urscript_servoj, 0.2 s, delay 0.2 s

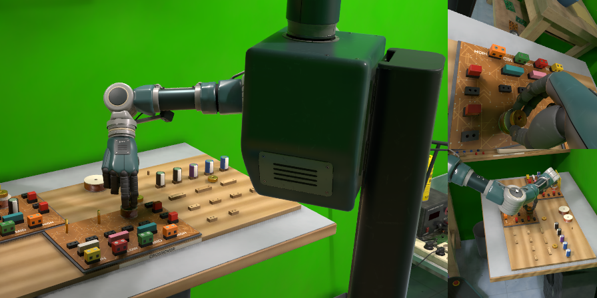R joints 46 51 -53 75 101 -92 -102, 483 -262 59, 0 0 -100, -46 89 0, 18, tips 14 29 124, 24 62 125, 6 63 125, -10 40 63, -21 39 57. Torso joints 786. Base. Camera -150 931 705, 31 -88 -36, -94 -35 4
servoj([0.8049, 0.8855, -0.9178, 1.3122, 1.7541, -1.6012, -1.7754])
rq_move(207)
set_thumb([0.014, 0.029, 0.124])
set_index([0.024, 0.062, 0.125])
set_middle([0.006, 0.063, 0.125])
set_ring([-0.010, 0.040, 0.063])
set_little([-0.021, 0.039, 0.057])
set_torso([0.786])
set_base([0.000, 0.000, 0.0000])

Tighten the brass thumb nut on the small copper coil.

servoj([0.5858, 1.1019, -0.8277, 1.6124, 1.7256, -1.0370, -1.0652])
rq_move(247)
set_thumb([0.017, 0.048, 0.118])
set_index([0.022, 0.054, 0.122])
set_middle([0.006, 0.054, 0.121])
set_ring([-0.010, 0.040, 0.059])
set_little([-0.021, 0.040, 0.054])
set_base([0.000, 0.000, 0.0005])
